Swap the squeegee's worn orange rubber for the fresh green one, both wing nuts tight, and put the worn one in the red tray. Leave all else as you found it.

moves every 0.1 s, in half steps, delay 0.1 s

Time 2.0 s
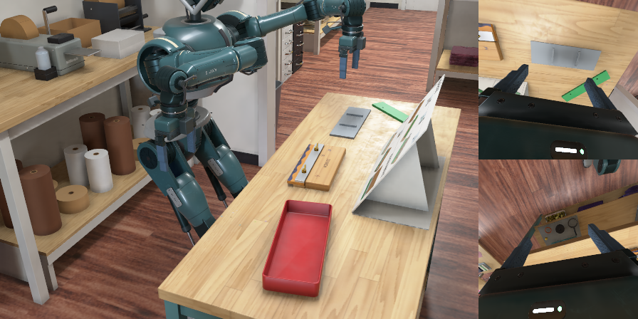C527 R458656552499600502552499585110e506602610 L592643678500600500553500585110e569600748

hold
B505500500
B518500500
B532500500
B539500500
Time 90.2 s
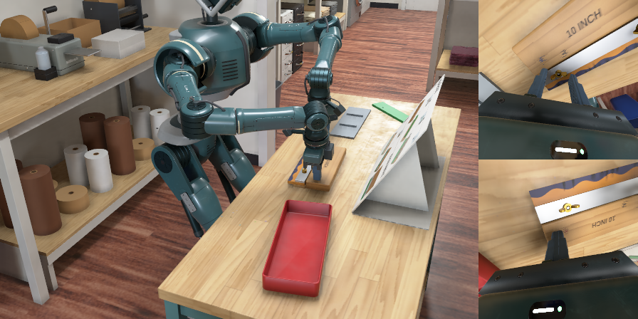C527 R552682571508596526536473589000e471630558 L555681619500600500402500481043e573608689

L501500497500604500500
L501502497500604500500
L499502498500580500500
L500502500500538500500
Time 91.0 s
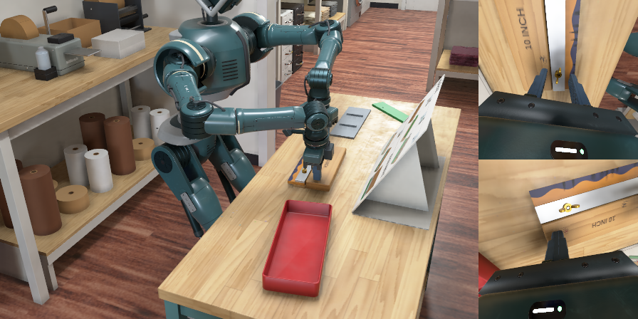C527 R552682571508596526536473589000e471630558 L556681620500600500421500562043e573611689

L500500500500500500460
L502500499500500500461
hold
hold
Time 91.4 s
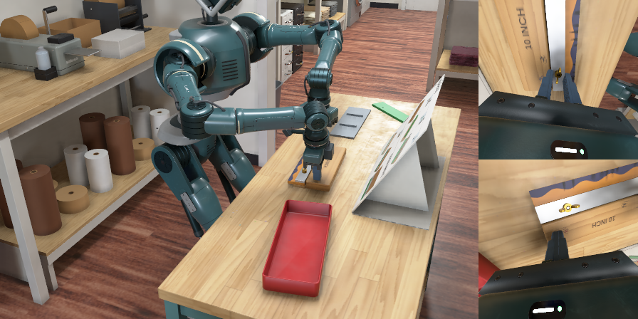C527 R552682571508596526536473589000e471630558 L557681620500600500422500562012e573611689

L499500498
hold
hold
L499500498500476500500
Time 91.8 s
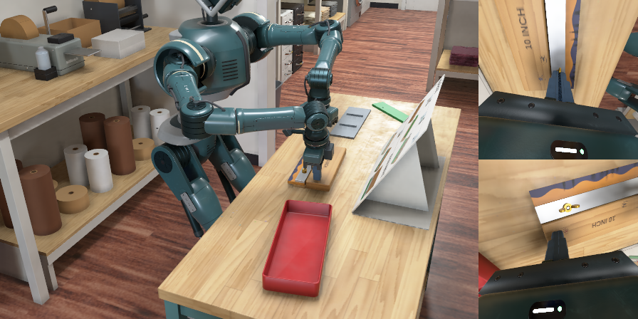C527 R552682571508596526536473589000e471630558 L557681620500600500421500562003e573611689

L500500500500434500500
L500500500500406500500e496482500
L499498498500398500500
L499498498500396500500
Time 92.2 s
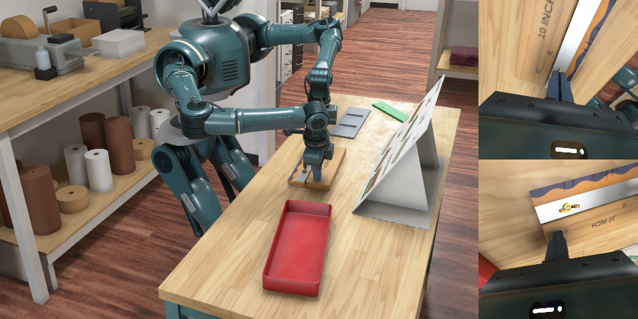C527 R552682571508596526536473589000e471630558 L555681620500600501400500496003e572608689

L500500500498396501500
L500502500498396501500
L502500499500396500500
L502500499502396499500
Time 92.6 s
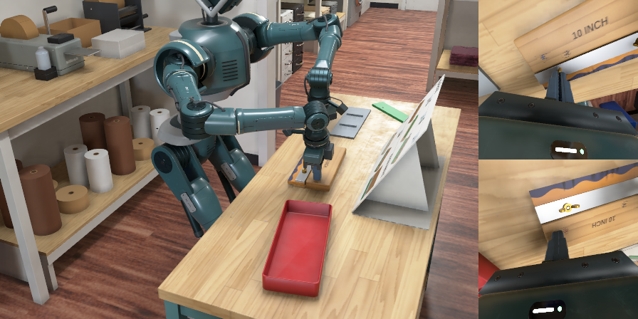C527 R552682571508596526536473589000e471630558 L554681618500600500432500426003e572605689

L502500499500396500500
L500500500500396500500
L501500502500396500500
L500500500500396500500
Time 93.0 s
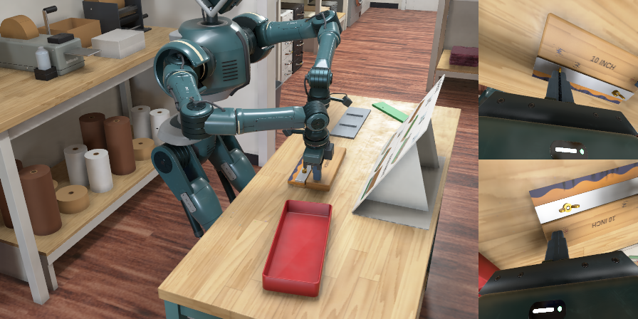C527 R552682571508596526536473589000e471630558 L554681616500600499494499400003e571602688

L500500500500396500500
L500498500503396501500e486474493
L501498502503396501500
L500498500500418500500
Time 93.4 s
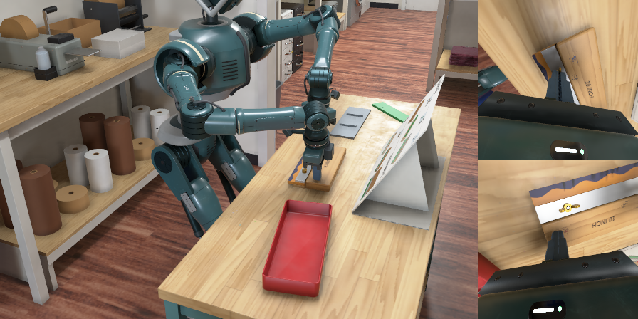C527 R552682571508596526536473589000e471630558 L556681615500600500567500425003e568598687

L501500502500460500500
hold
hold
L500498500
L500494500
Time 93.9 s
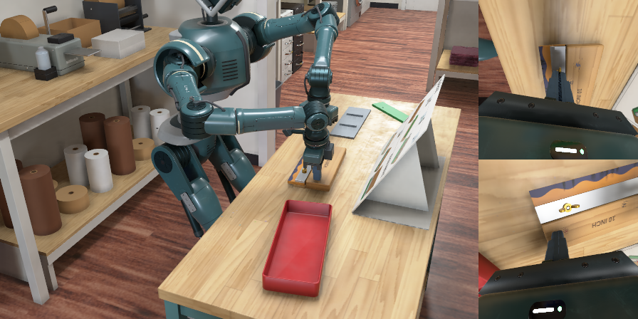C527 R552682571508596526536473589000e471630558 L556680615500600499579500438003e568596687

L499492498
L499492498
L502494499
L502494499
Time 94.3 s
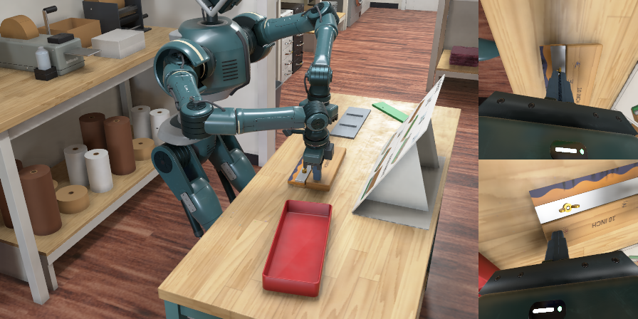C527 R552682571508596526536473589000e471630558 L556679615500600500579500438003e568596687

hold
hold
hold
L513500490
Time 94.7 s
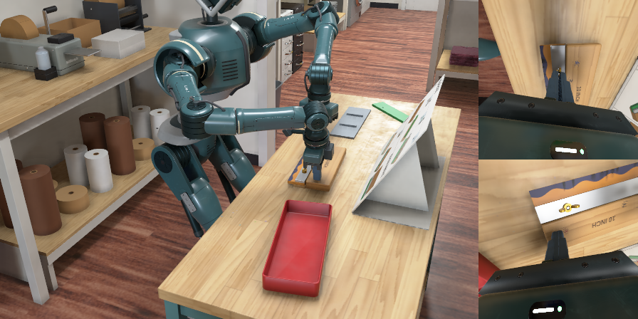C527 R552682571508596526536473589000e471630558 L556678615500600500579500438003e568595687

L524502480
L527504477
L525504477
L526502479
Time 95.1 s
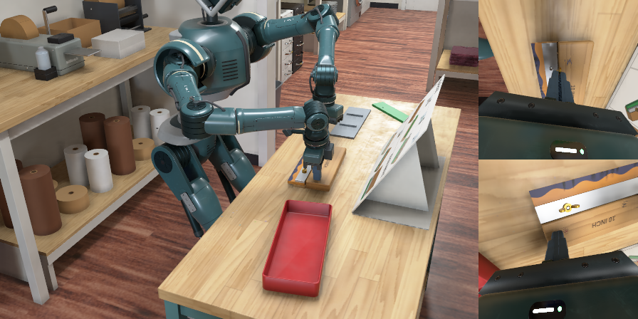C527 R552682571508596526536473589000e471630558 L561678612500600500579500438003e567599685

L526504479
L526504479
L524504480
L517508483
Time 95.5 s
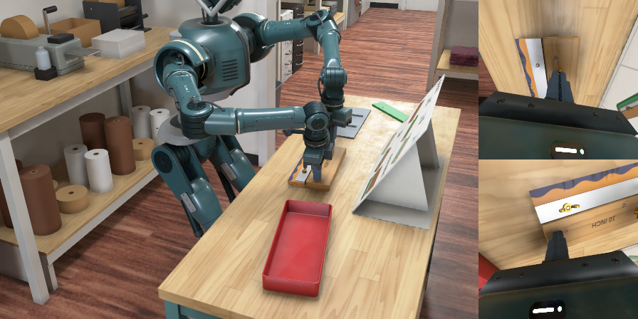C527 R552682571508596526536473589000e471630558 L566679607500600500579500438003e565603682

L511512490
L506512495
L503510497
L501508497
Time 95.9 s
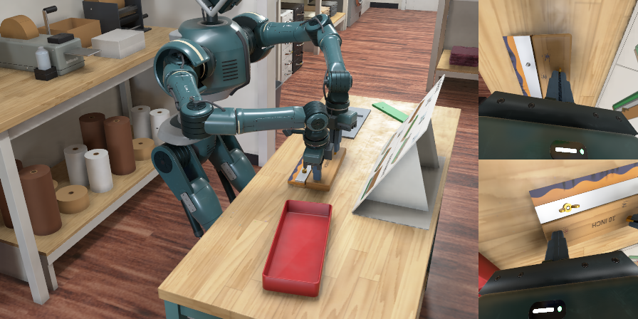C527 R552682571508596526536473589000e471630558 L568681605500600500579500438003e565605680

hold
L500502500
hold
hold
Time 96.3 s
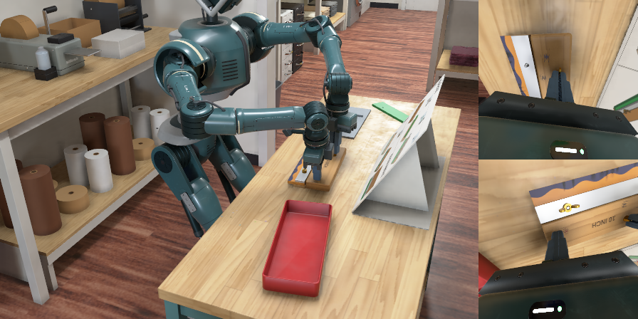C527 R552682571508596526536473589000e471630558 L568682605500600500579500438003e565605680

hold
L502500499500500500520
hold
hold
hold
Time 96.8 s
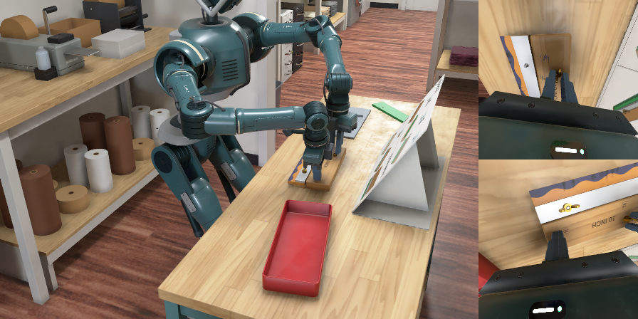C527 R552682571508596526536473589000e471630558 L569682605500600500579500438021e565605680

hold
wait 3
R497492503498516505514 L501490502
R494478507496532511518 L502480508
R494470507496536511500 L501482522493500503500
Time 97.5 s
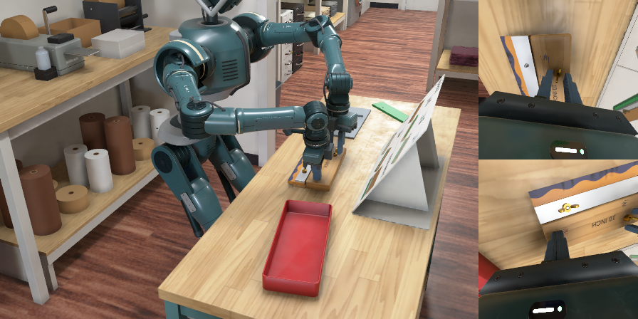C527 R551680571507597524547476585013e471628558 L569680606500600500579500438023e565604681

R493472508495536509509 L501494535485500505500
R493482510494536507500 L502502543481500507500
R492492510494536507504 L499504545480500509500
R490496511494538507500 L498508538482500508500
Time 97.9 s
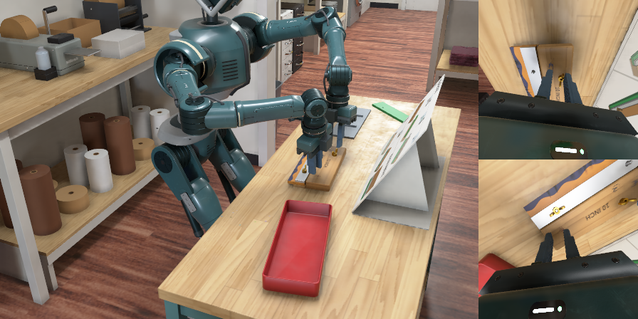C527 R549676573507598518570482569026e470626558 L569679614495599486579495438023e574600696

R491496513494538507504 L499514527487500506500
R491496513494536507500 L498520514
R492496510493536508505 L500522504
R491498513494538507500 L501518502
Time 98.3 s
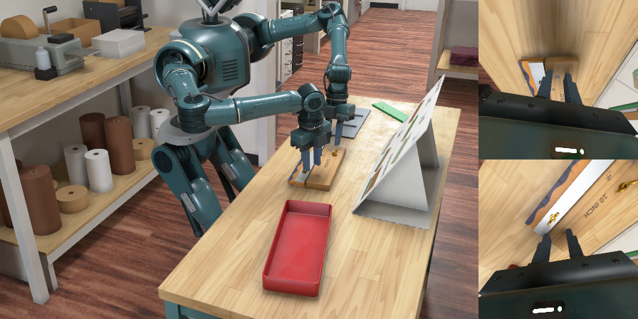C527 R547675576506599512586488550034e470625558 L568682618493598481579494439023e578601701

R491498513494538507504 L501512502
R490498511494536507500 L501508502
R491498513494536507504e507488501 L501510502
R491498513494538507500 L501510502500500500500
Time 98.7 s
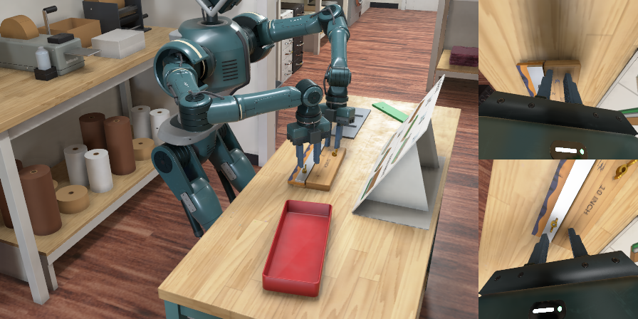C527 R544675579503600506598496521043e471624558 L569684618493598480579494439023e578601701

R492500512494538507500
R496508506495536504500
R499514503498536501500
R498516501500538500500
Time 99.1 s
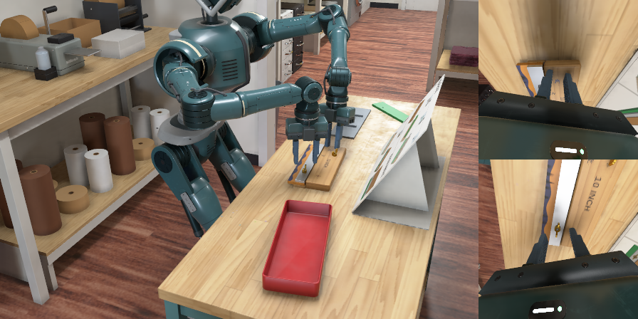C527 R542676581501600502600499493043e472623558 L569684618493598480579494439023e578601701

R496516502500538500500
R497518503500538500500
R499518503500536500500
R500510500500522500500
